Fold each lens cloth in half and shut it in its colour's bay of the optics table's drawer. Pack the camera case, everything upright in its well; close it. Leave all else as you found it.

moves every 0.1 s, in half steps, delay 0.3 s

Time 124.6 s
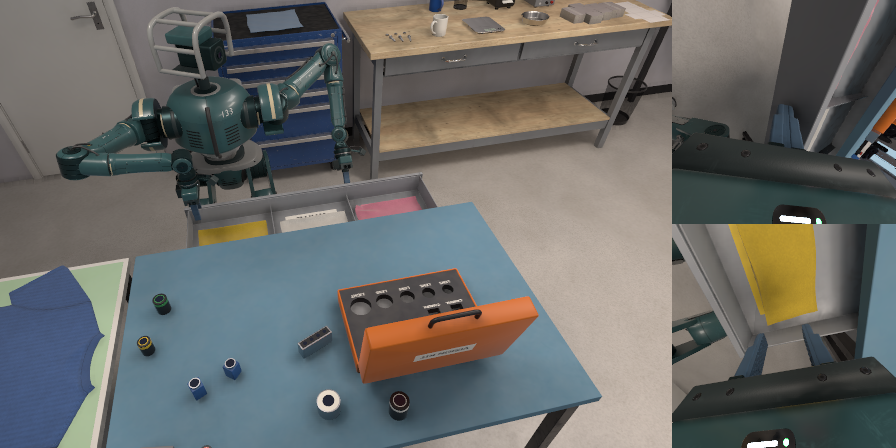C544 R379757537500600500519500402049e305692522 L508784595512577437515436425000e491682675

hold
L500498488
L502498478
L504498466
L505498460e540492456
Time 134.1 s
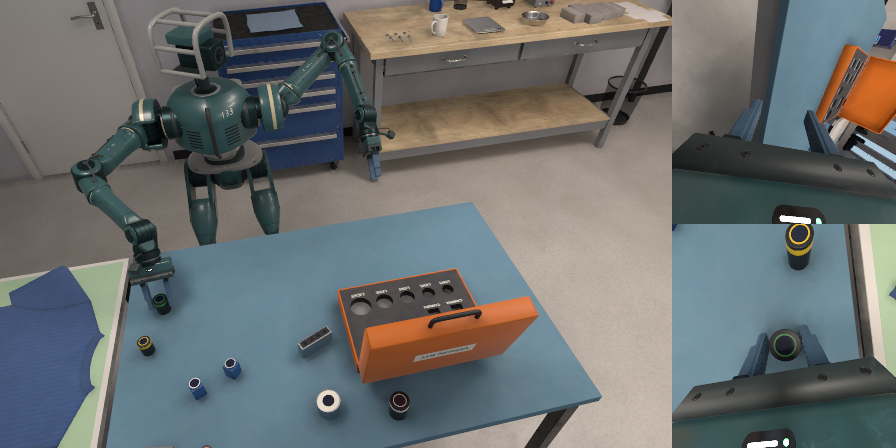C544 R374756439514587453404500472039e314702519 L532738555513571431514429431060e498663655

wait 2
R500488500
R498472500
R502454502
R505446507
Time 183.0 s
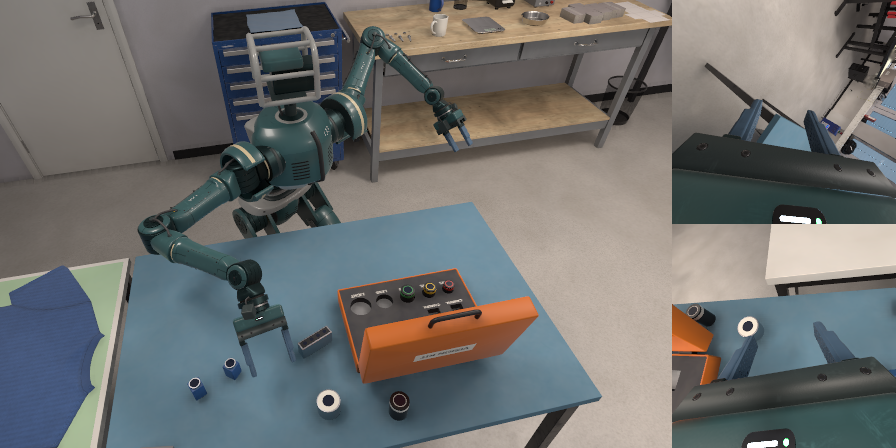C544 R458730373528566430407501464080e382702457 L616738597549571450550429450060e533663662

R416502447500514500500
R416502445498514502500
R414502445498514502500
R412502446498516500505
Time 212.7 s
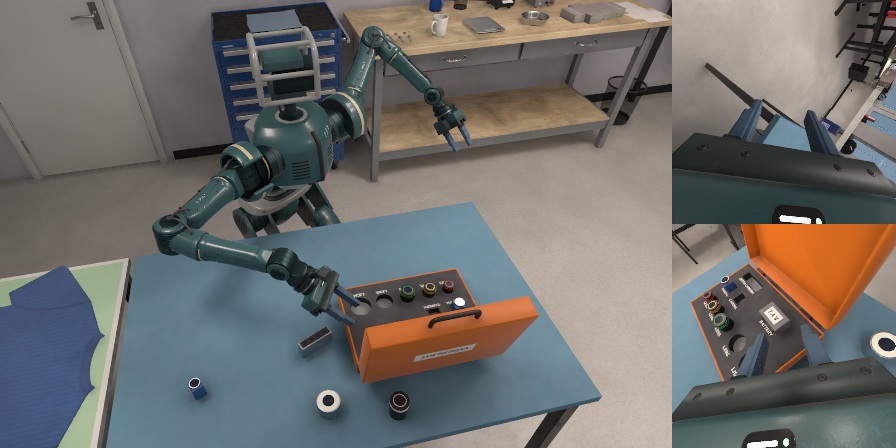C544 R504728409575561475468501405046e392697451 L616738597549571449550429450060e533663662

R404504465501518504500
R404506465501520504500
R404510465502520502504
R404514465502518502500e459528538
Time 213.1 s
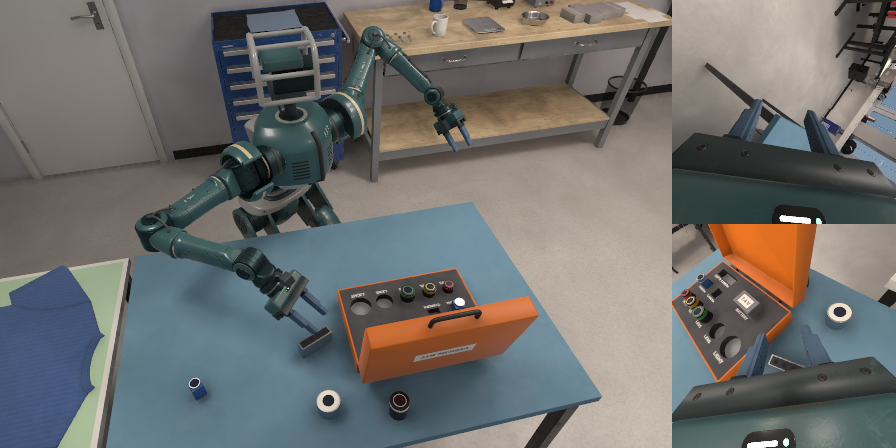C544 R483728403570562465455501411046e379702459 L616738597549571449550429450060e533663662

R407512464502518502500e467528537
R405508463502520502500e470526535
R401508463502520502500e472524534
R399510464502518502500e476522532
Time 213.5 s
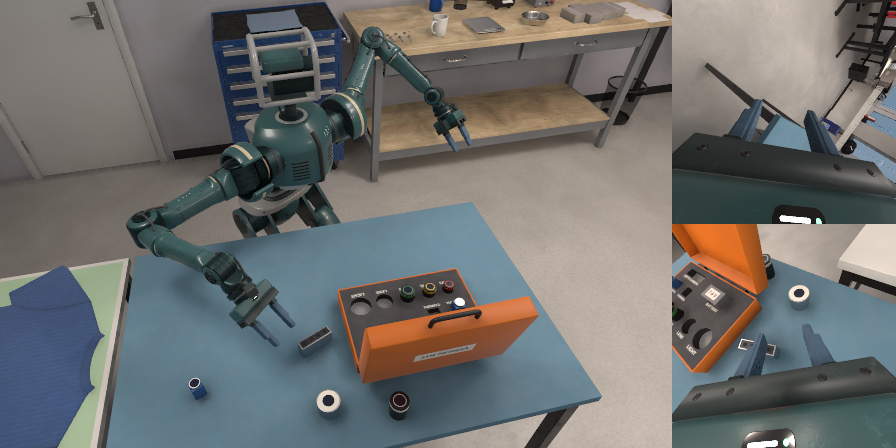C544 R462730395564564457443501418050e370708467 L616738597549571450550429450060e532664662

R400508467502518502500e478520531
R404506467502518502503e483516526
R406506468502520502500e486514524
R404506465502520502500e489510518
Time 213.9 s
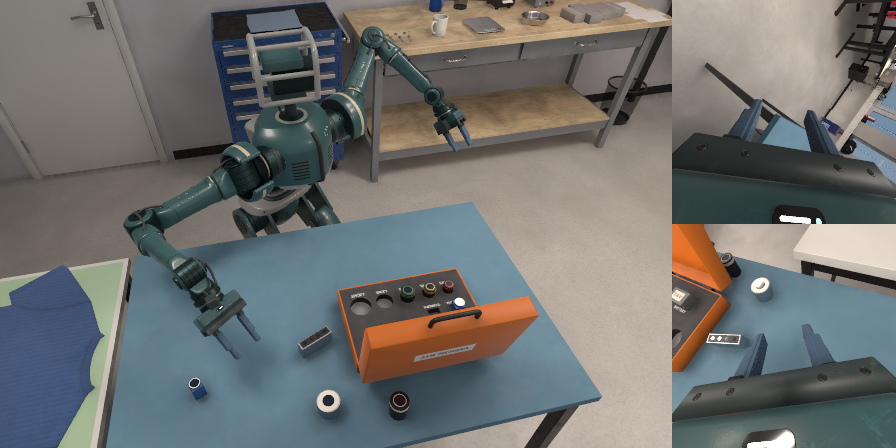C544 R441732388556565449432501427050e365713474 L616738597550571450550429450060e533663662

R406512466502518502497e491508515
R424528473502514502500e491508515
R446546483500510502500e494508513
R471546491500506502500e494506511
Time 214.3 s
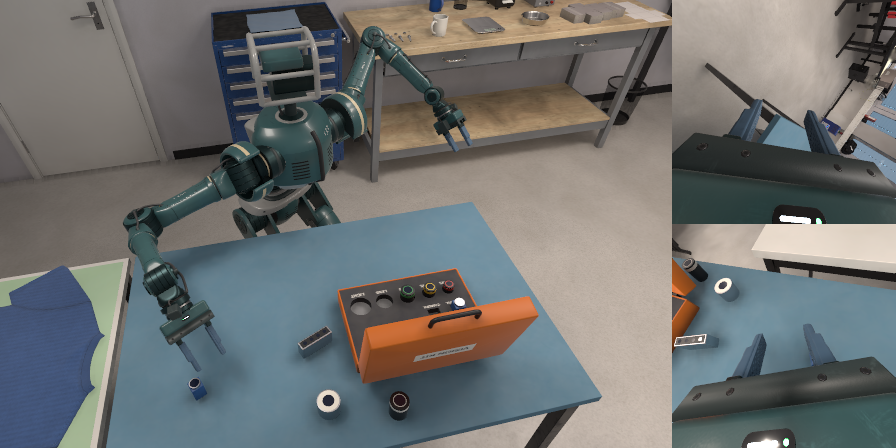C544 R420734381548567443423501437050e362715478 L616738597549571450550429450060e533663662

R493534495e497504504
R500516498
hold
R500500500
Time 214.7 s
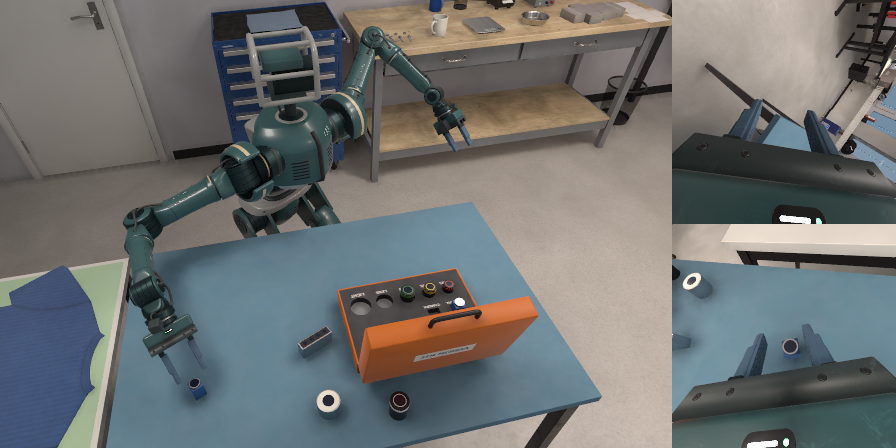C544 R413742378545567441420500440050e361716480 L616738597549571450550429450060e532664662

hold
R500502500500500500503
R500510500
R500520498500500500495
R501534496
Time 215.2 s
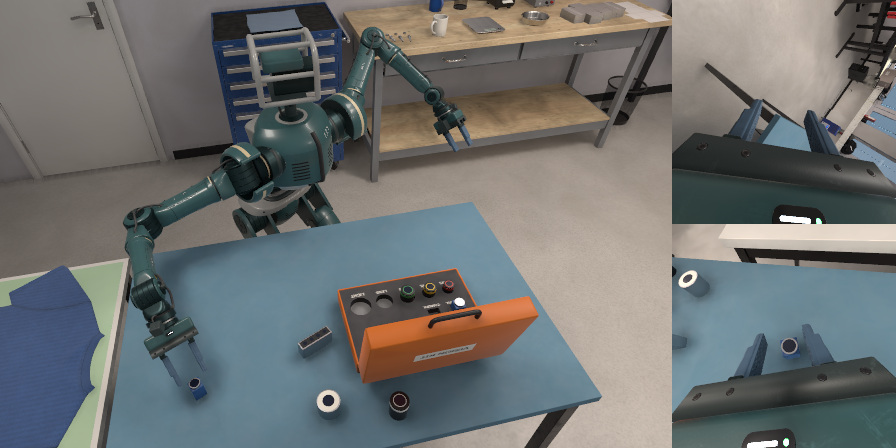C544 R413743378544567441420500440053e361716480 L616738597550571450550429450060e532664662

R503542496500500500494
R502544498
R502540500
R500530500
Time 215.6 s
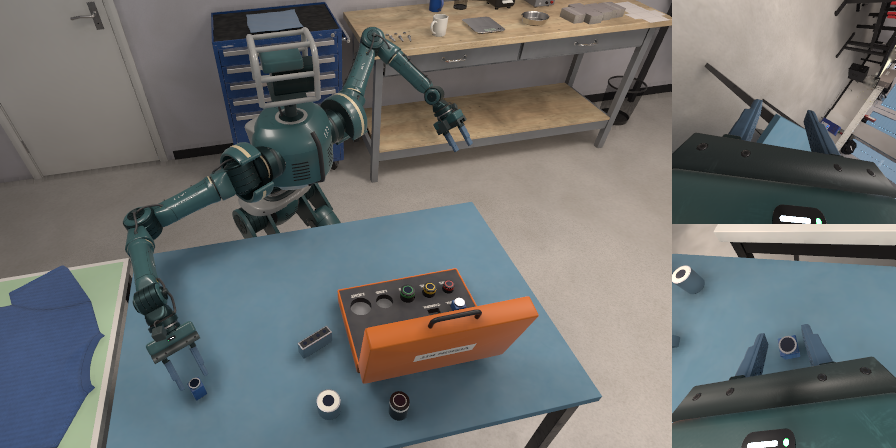C544 R413750377544567441420500440047e361716480 L616738597549571450550429450060e532664662

R500518498
hold
R500502500
hold
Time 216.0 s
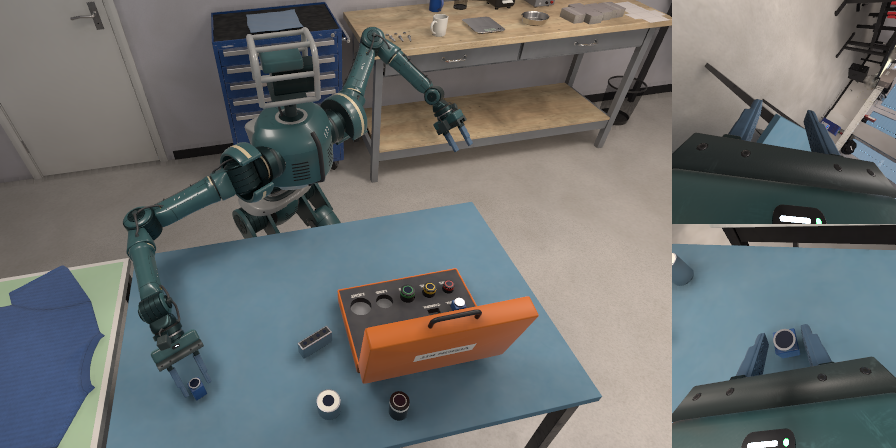C544 R414756377544567441420500440047e361716480 L616738597549571450550429450060e532664662

hold
R500500500500498500492
hold
R500500500500500500492
hold
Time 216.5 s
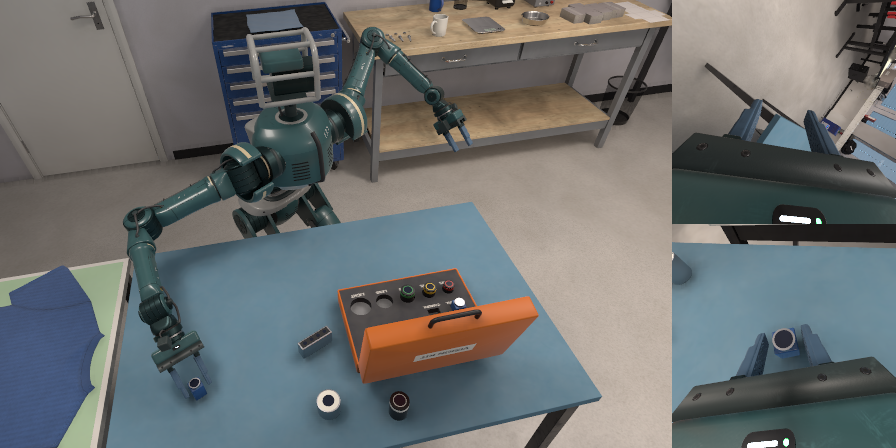C544 R414756377545567441420500440041e362716480 L616738597549571450550429450060e532664662

R500500500500500500492
hold
hold
hold
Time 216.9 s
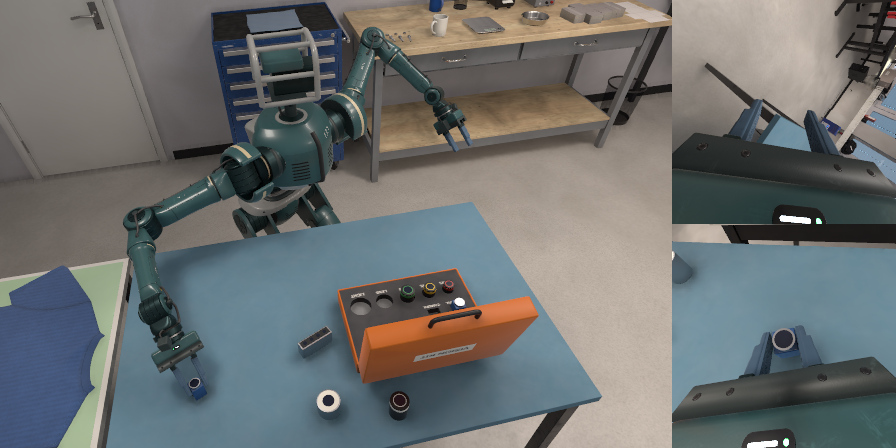C544 R414756377545567441420500440030e362716480 L616738597549571450550429450060e532664662

R500500500500500500492
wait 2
R498480500e502506502
R498458500e502506502
R500434500e500498498
R506420503e501494494
R525426508500496500500
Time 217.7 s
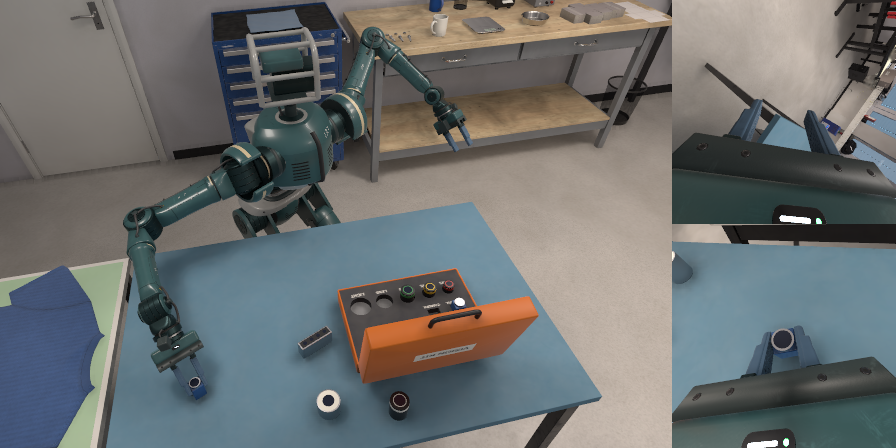C544 R413753377545567441420500440030e362717480 L616738597549571450550429450060e533662662

R546446514500490500500
R567468526500484500500
R579480534500480500500
R585484535500480500500
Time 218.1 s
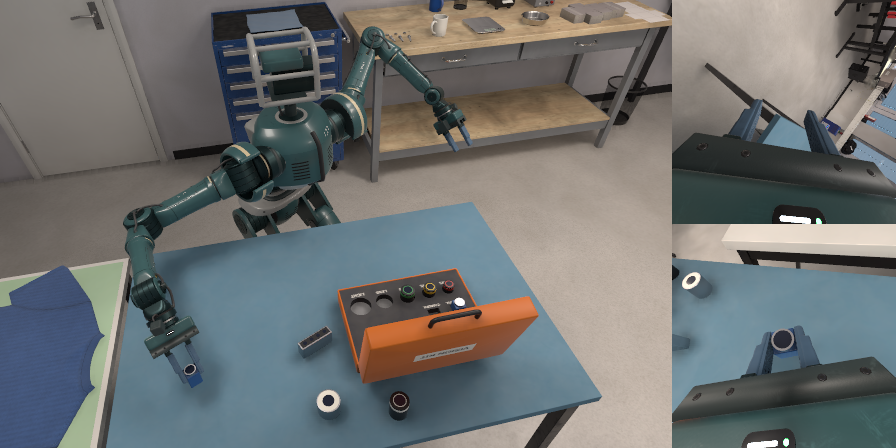C544 R417739378546567442421500438030e362715478 L616738597549571450550429450060e533663662

R587486535500480498500
R588486531500480498500e519492475
R588488529500480500500
R590488530500480500500
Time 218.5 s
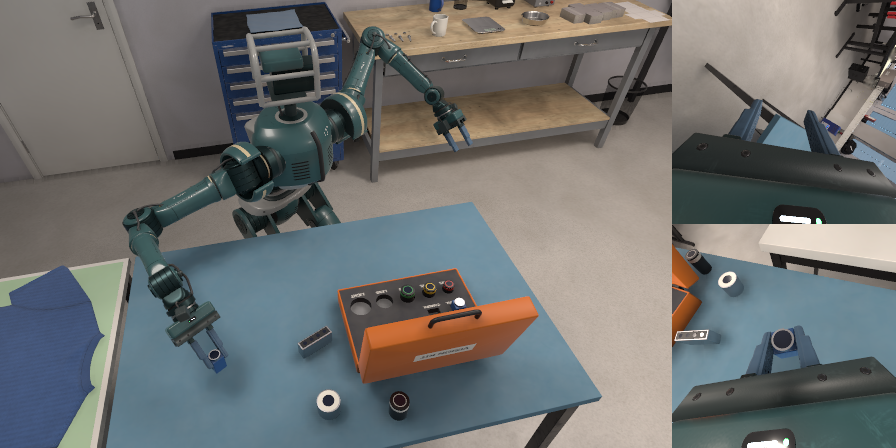C544 R431735384552567448429500429030e364713476 L616738597550571450550429450060e533663662

R588492531500480500500
R586488533500480500500
R585488535500480500500
R585486535500480500500
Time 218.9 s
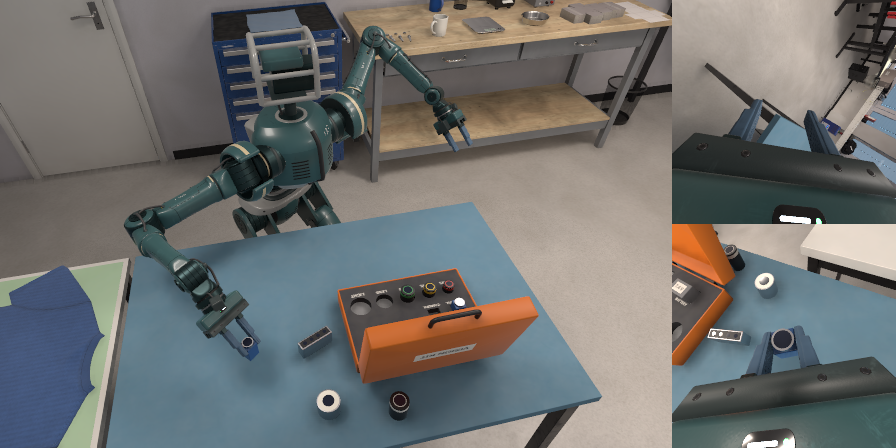C544 R453732392560567457442501419030e369708468 L616738597549571450550429450060e533663662

R585488535500482500500
R585490535500482498500
R585492535500480498500
R586494533500480500500
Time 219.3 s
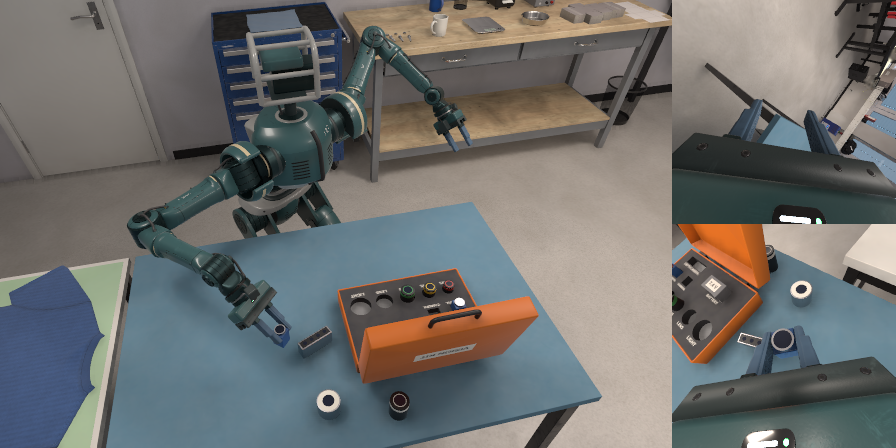C544 R471729399566567466454500411030e376703461 L616738597549571450550429450060e533663662

R590496532500482500500
R590498530500482500500
R589498525500482500500e564472470
R589500523500482500500e570472471
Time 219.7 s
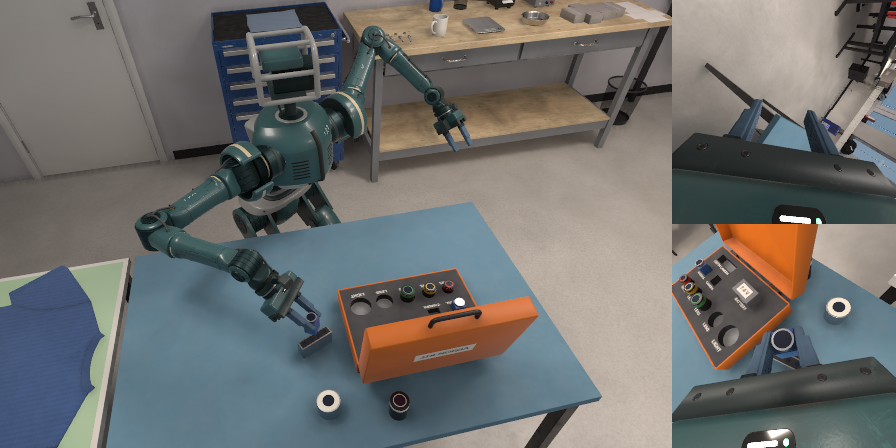C544 R490728406570567476467501405030e387698454 L616738597549571450550429450060e533663662

R591498524498482498500e573478474
R591506526498482498500e577486477
R589504523500482500500
R589504523500482500500
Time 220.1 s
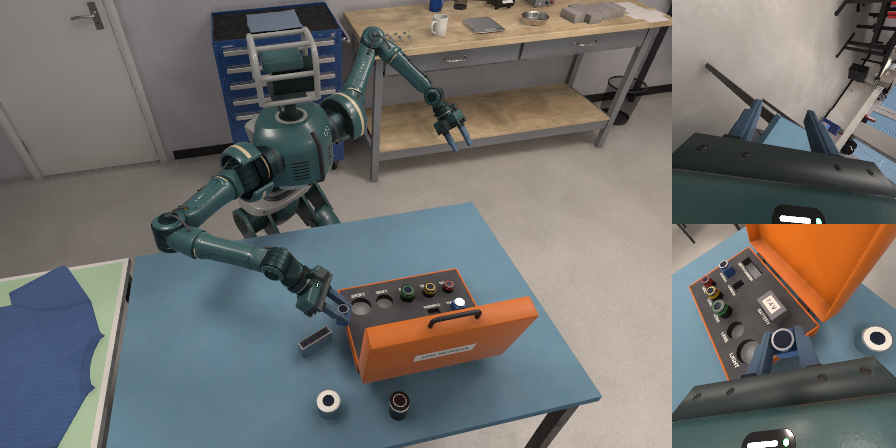C544 R509728411573567486480501402030e402693447 L616738597550571450550429450060e533663662

R587508523500482500500
R587508525500482500500
R587504527498482498500
R587500527498484498500
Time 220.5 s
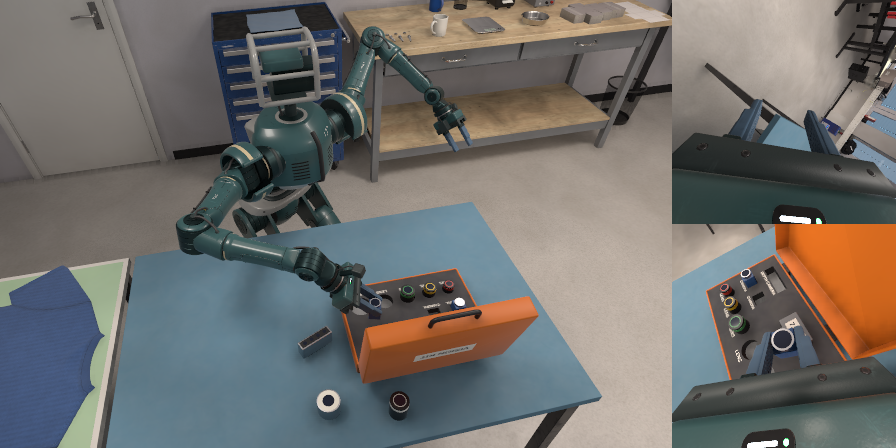C544 R526729416574567495492501400030e415691444 L616738597549571450550429450060e533663662

R587500525500484500500
R587500527500482500500
R583502526500482500500
R569516522500486500500
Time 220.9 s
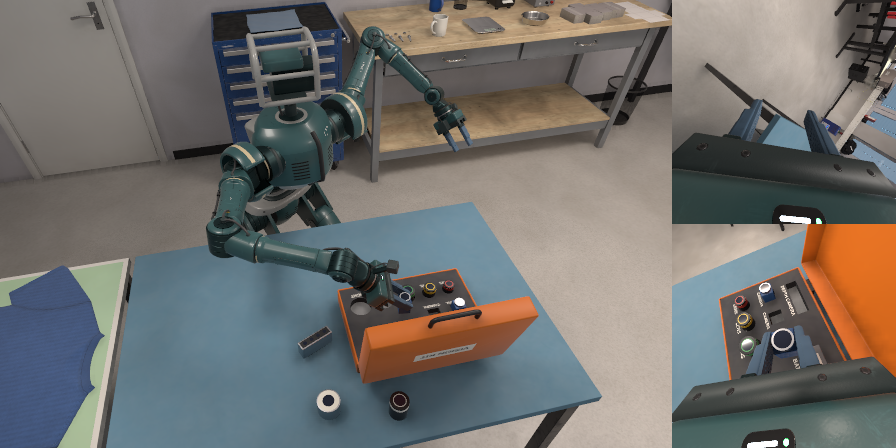C544 R548730422574567506507501400030e438694444 L616738597550571450550429450060e533663662

R552534517500490500500
R527542509
R508540501
R500534498
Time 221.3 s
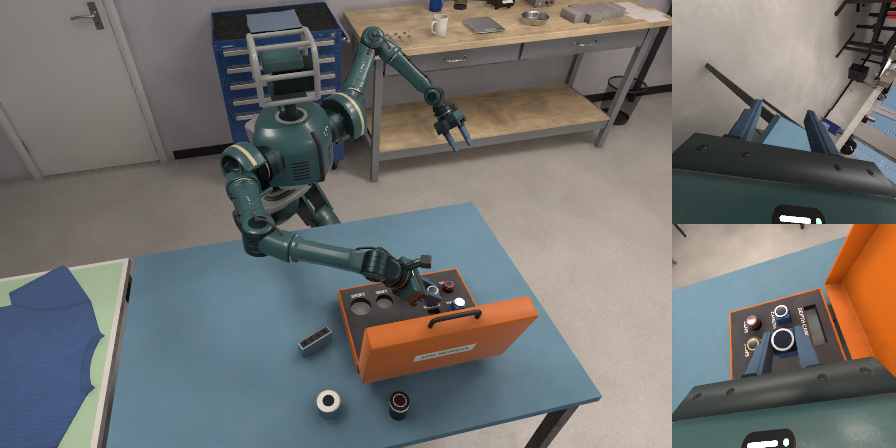C544 R563731427573567514518501402030e453697447 L616738597549571450550429450060e533663662

R498528500
R498520500
R498514500
R498510500
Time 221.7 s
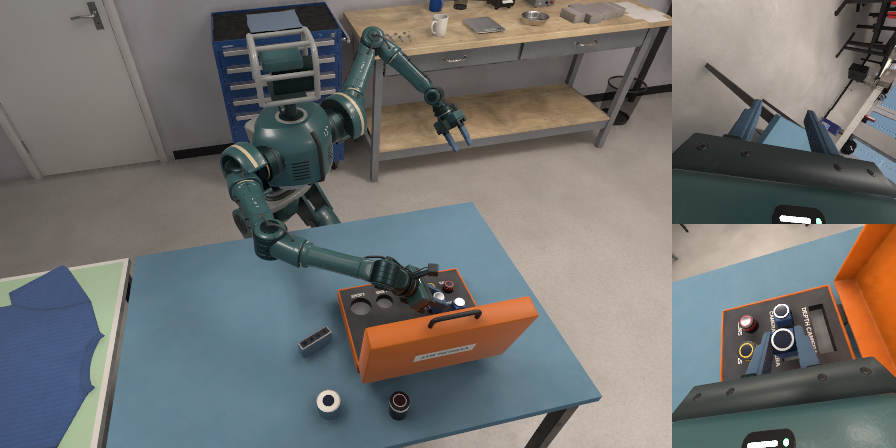C544 R566741428572567515520501402030e457702448 L616738597549571450550429450060e533663662

R498508500
hold
hold
hold
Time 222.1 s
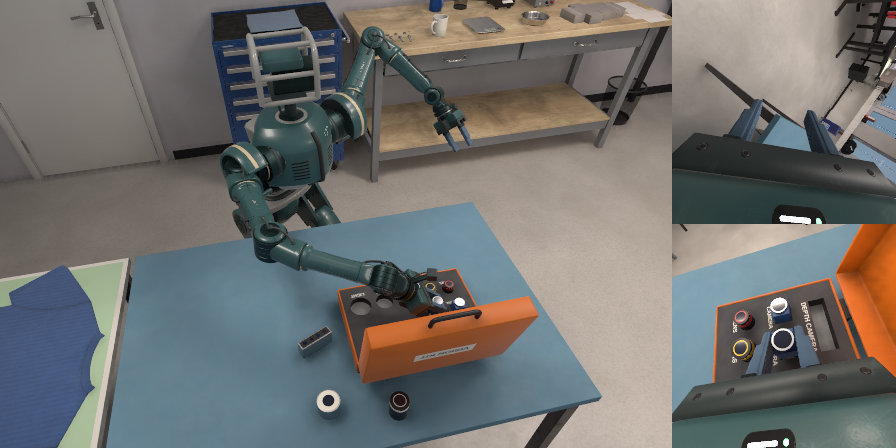C544 R566744428572567515520501402030e456704448 L616738597549571450550429450060e533663662

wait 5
R500500502
R502502502
R500506502
R498510502
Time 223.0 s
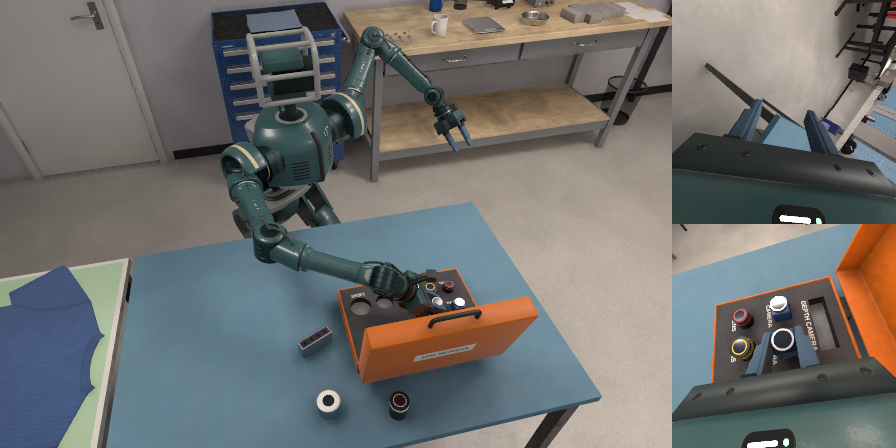C544 R566744428572567515520501402030e456704448 L616738597549571450550429450060e533663662

R498510500
R500510500
R500512500
R500510500
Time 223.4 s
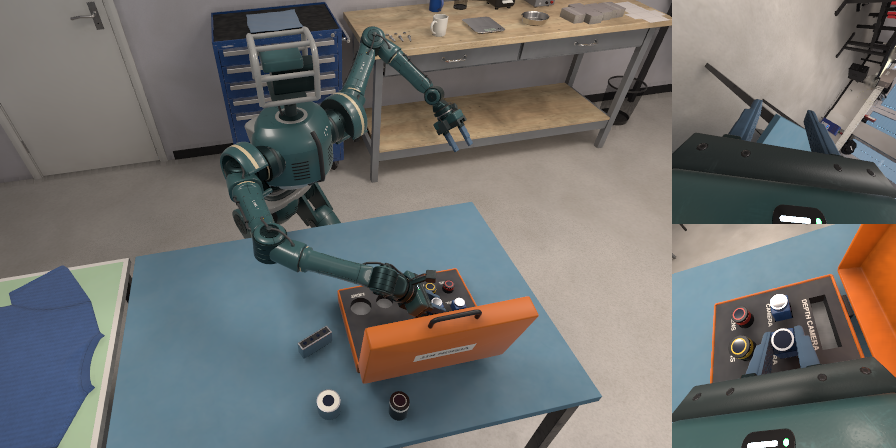C544 R566746428573567515520501402030e456705448 L616738597549571450550429450060e533663662

R498510500e498498500
R498510500
R500510500
R500510500
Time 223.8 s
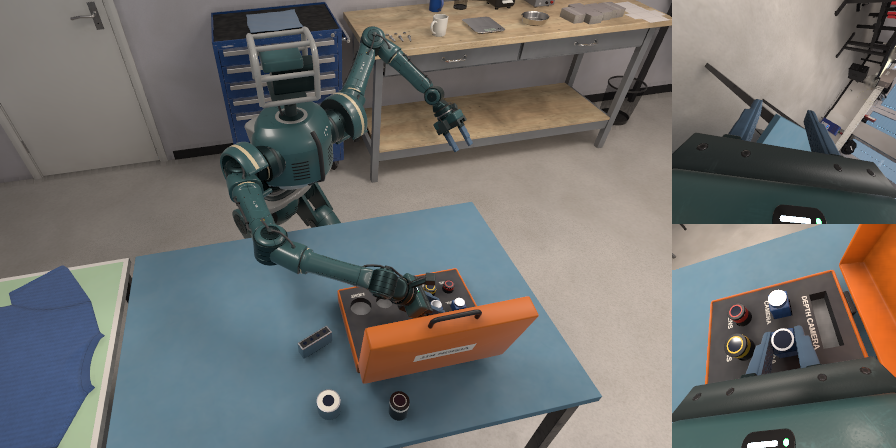C544 R566748428572567516520501402030e456705448 L616738597549571450550429450060e533663662

hold
hold
R500500500
hold
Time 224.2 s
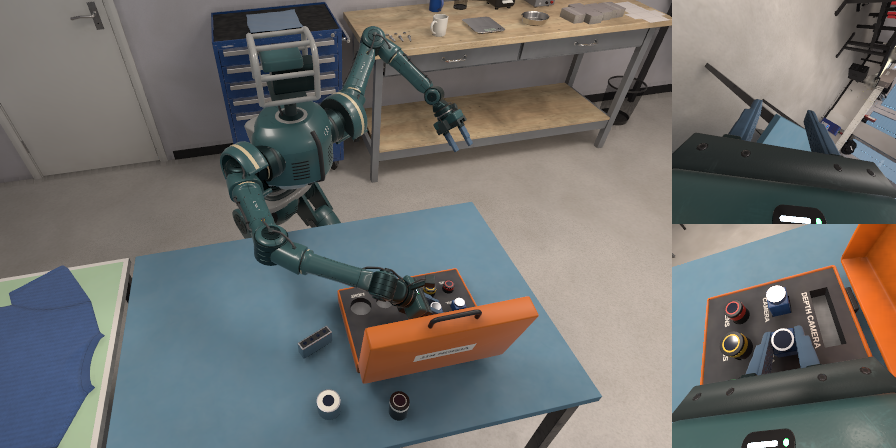C544 R566750428572567515520501402030e456706448 L616738597549571450550429450060e533663662

R500500500500500500515
R500500500500500500508
hold
hold
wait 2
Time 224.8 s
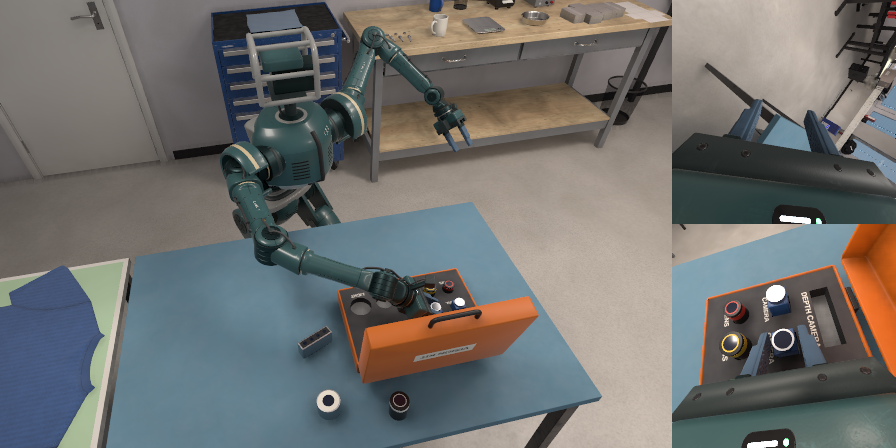C544 R566750428572567515520501402038e457706448 L616738597549571450550429450060e533663662

R500474502
R501448504
R502434502
R502442500
R500464498
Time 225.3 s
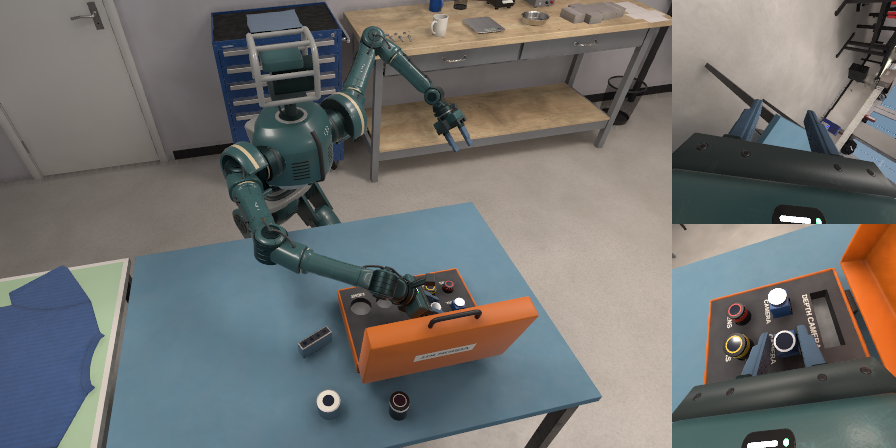C544 R566745428573567515520501402038e456703448 L616738597549571450550429450060e533663662

hold
R500500500
hold
R498498500500502500503
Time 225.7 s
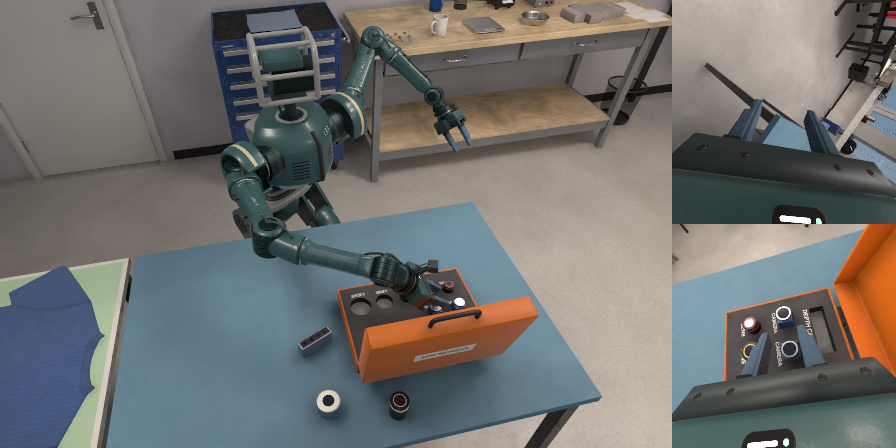C544 R566737428572567515520501402038e456699448 L616738597549571450550429450060e533663662

R483494493500508500500
R462490483500514500507
R440484473500522502500
R426482469500530502505
R420480468500532502500
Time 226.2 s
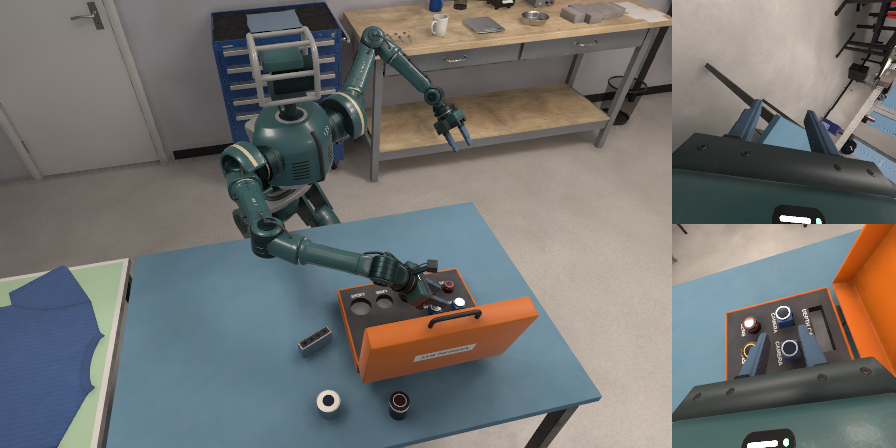C544 R564736427573567512516501401044e451698446 L616738597549571450550429450060e533663662

R421480466501532504504e423454497
R425478465501532504500e433454503
R427480467501532504504e438462508
R425482467501532504500
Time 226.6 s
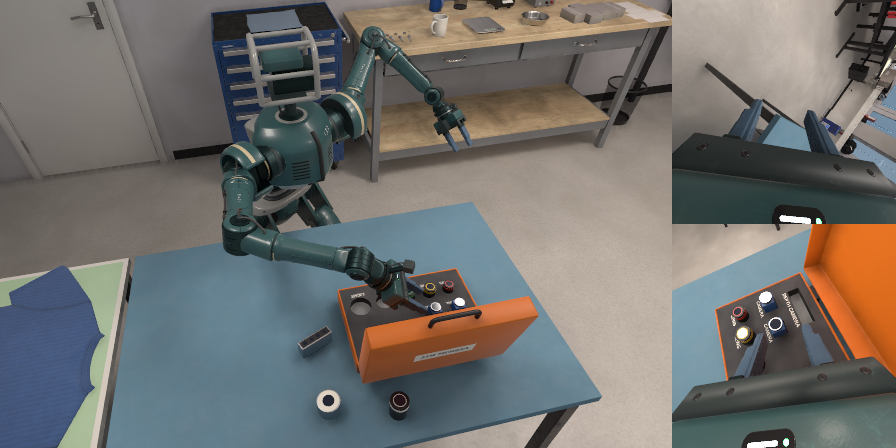C544 R548732421573568497495501400053e434689444 L616738597549571449550429450060e533663662

R425480467500532502504
R423486462500532502500
R425496455501532504504
R428504447501532504500
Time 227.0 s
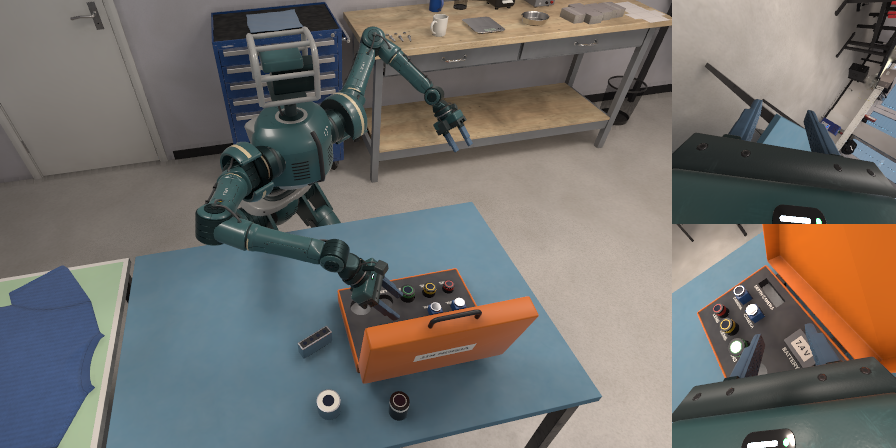C544 R534728415569570482474501403058e424683445 L616738597549571450550429450060e533663662

R429510441502530502504
R431510440502528502500e465520502
R433510440502530502504
R437512442502530502500
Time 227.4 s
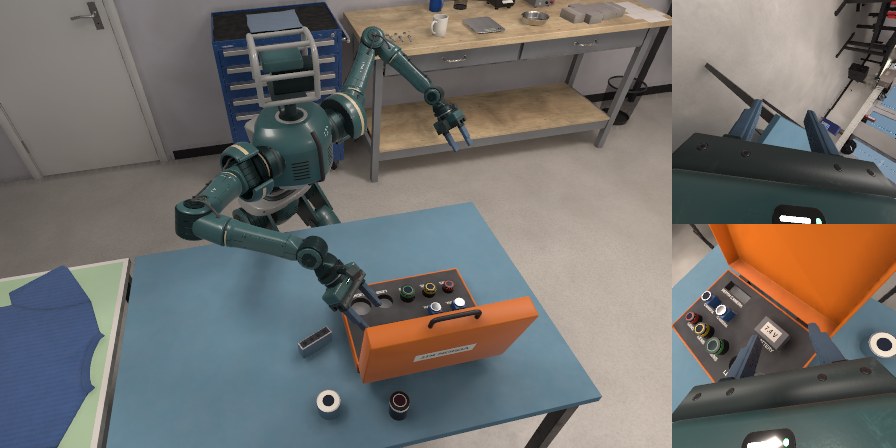C544 R518727405562571467452500412066e412682447 L616738597549571450550429450060e532663662

R439514441502528502500
R446516436502528502500
R457518430502526502500
R474524425502524502500
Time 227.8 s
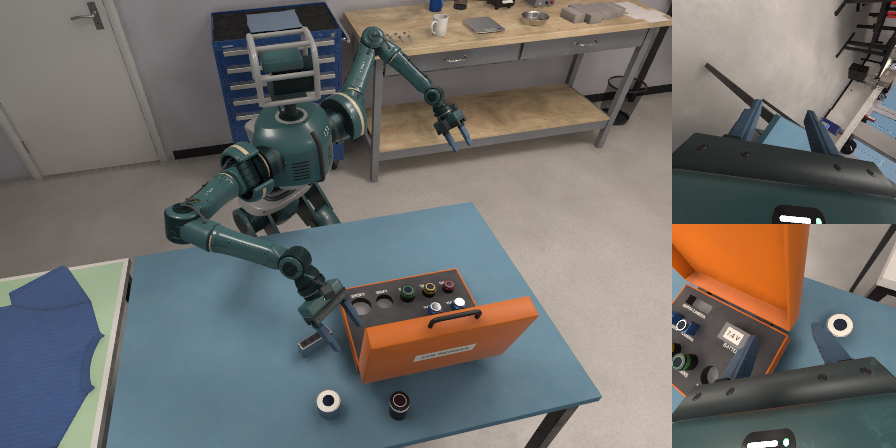C544 R502729391551572454432501426074e405686448 L616738597549571450550429450060e532663662

R487534421502522502505
R495544432500520502500
R497546449500514500500
R499538471500508500500
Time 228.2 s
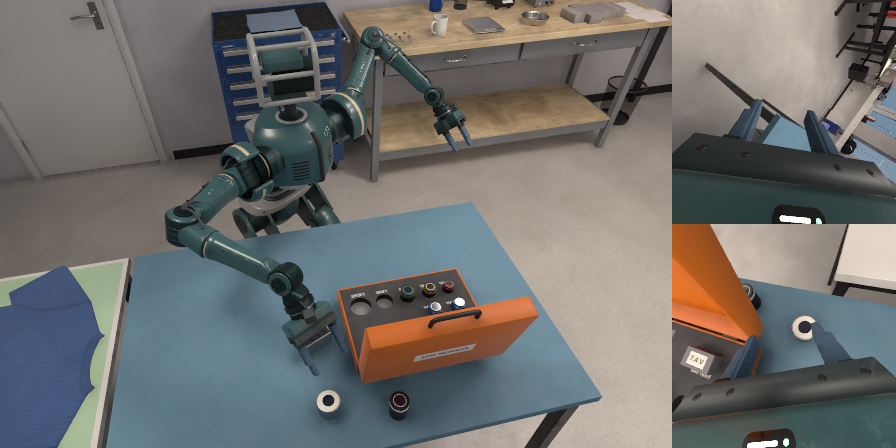C544 R493734376541574446420501440074e410688446 L616738597549571450550429450060e533663662

R502528490
hold
R502504500
R500500500500500500503
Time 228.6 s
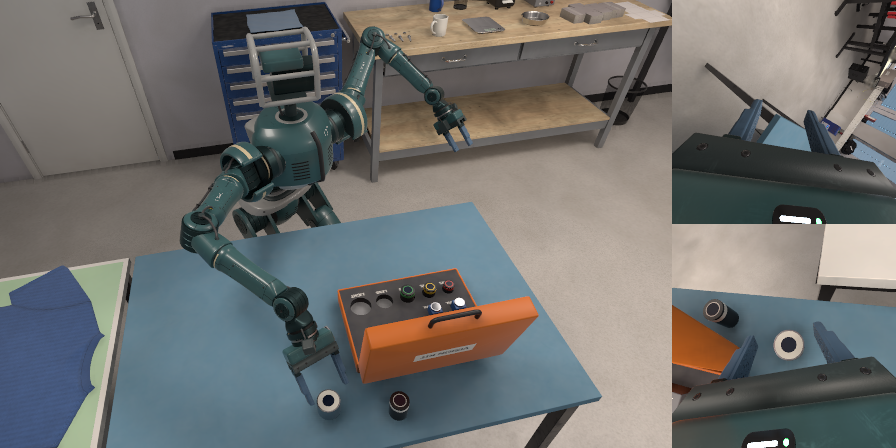C544 R493743366535575444415501448079e416691444 L616738597549571450550429450060e533663662

hold
R500500500500500500494
hold
hold
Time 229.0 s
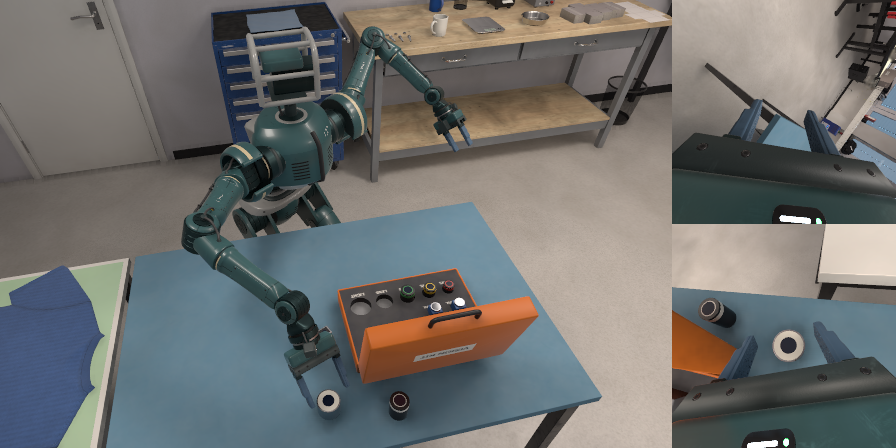C544 R493744366535574443415501448082e416691444 L616738597549571450550429450060e532663662

hold
R500508502
R500518502
R502530500
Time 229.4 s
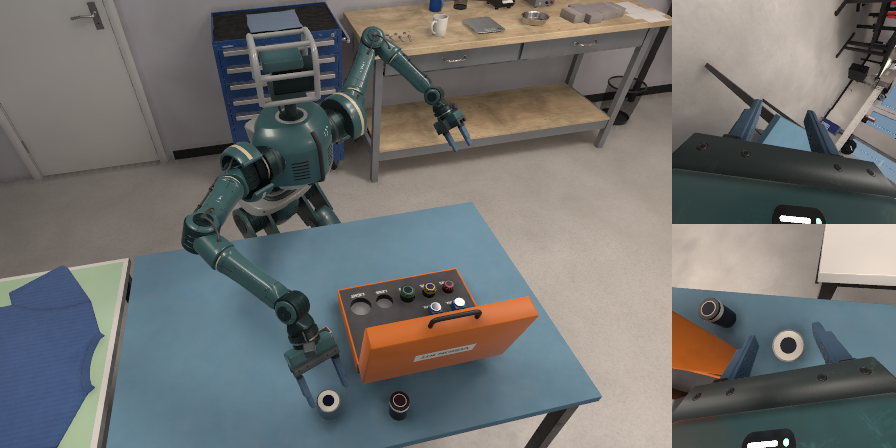C544 R493744366535574443415501448076e416691444 L616738597549571450550429450060e533663662

R502536500500500500497e503522496
R500536500500500500507
R496536499
R498526498
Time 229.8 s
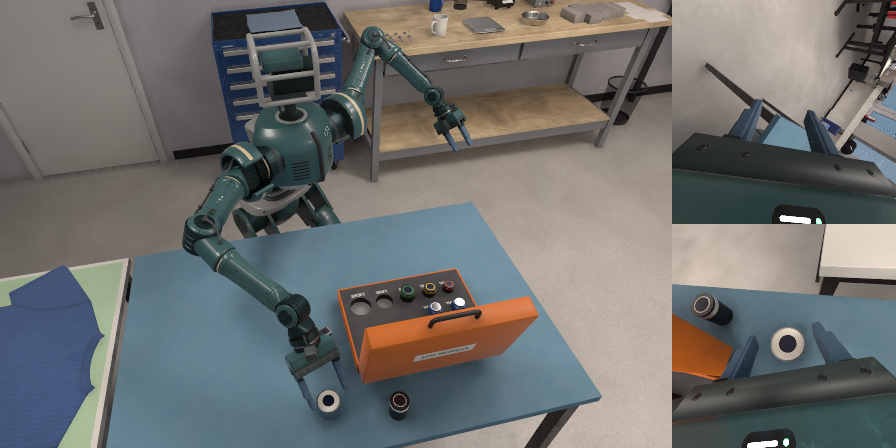C544 R493750367535574443415500448073e417693444 L616738597549571450550429450060e532663662

R500516500
R500508500
hold
R500500500
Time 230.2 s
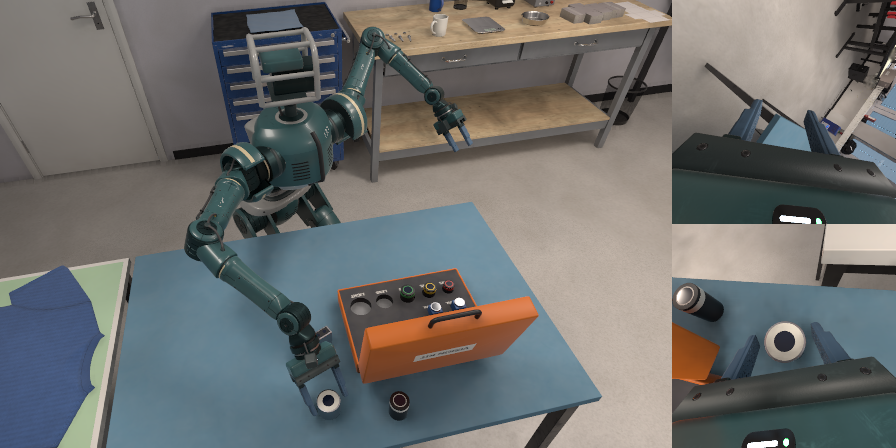C544 R493755366535574443415501448073e417696443 L616738597549571450550429450060e532663662

hold
R500498500500500500492
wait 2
R500500500500500500492
hold
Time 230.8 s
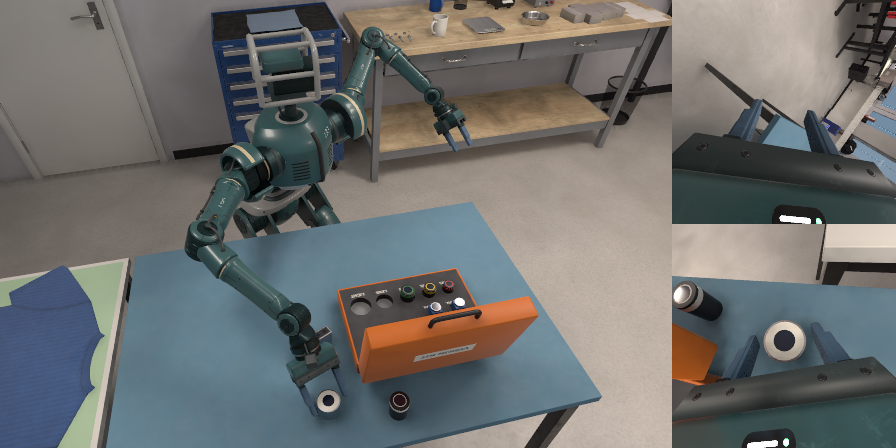C544 R493756366535575443415501448067e417696443 L616738597549571450550429450060e532663662

R500500500500500500492
hold
hold
hold
